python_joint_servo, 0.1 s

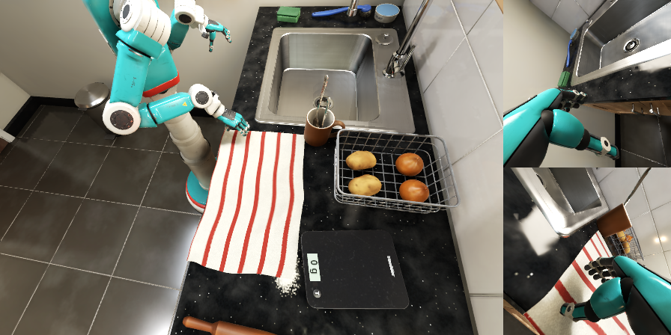R joints -52 9 23 138 -6 -60 44, 126 -295 29, -3 -8 -100, 71 -70 4, 50, tips 11 1 82, 14 61 82, 2 61 82, -8 61 80, -18 61 71. L joints 18 -2 -53 128 -21 -115 42, 252 -24 129, 0 0 -100, -100 0 0, 63, tips 10 8 81, 14 -69 82, 3 -70 83, -8 -70 80, -19 -69 68. Torso joints 449. Camera -58 -731 625, 21 43 -88, 81 -58 -9
right.servo_j([-0.909, 0.158, 0.408, 2.416, -0.098, -1.040, 0.766])
right.gripper.move(0.050)
right.move_thumb(0.011, 0.001, 0.082)
right.move_index(0.014, 0.061, 0.082)
right.move_middle(0.002, 0.061, 0.082)
right.move_ring(-0.008, 0.061, 0.080)
right.move_little(-0.018, 0.061, 0.071)
left.servo_j([0.307, -0.041, -0.934, 2.242, -0.368, -2.010, 0.728])
left.gripper.move(0.063)
left.move_thumb(0.010, 0.008, 0.081)
left.move_index(0.014, -0.069, 0.082)
left.move_middle(0.003, -0.070, 0.083)
left.move_ring(-0.008, -0.070, 0.080)
left.move_little(-0.019, -0.069, 0.068)
torso.move(0.449)

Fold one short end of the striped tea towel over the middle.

right.servo_j([-0.967, 0.156, 0.366, 2.447, -0.155, -1.026, 0.825])
right.move_thumb(0.010, 0.001, 0.082)
right.move_little(-0.019, 0.061, 0.071)
left.servo_j([0.311, -0.045, -0.933, 2.242, -0.368, -2.015, 0.726])
torso.move(0.448)
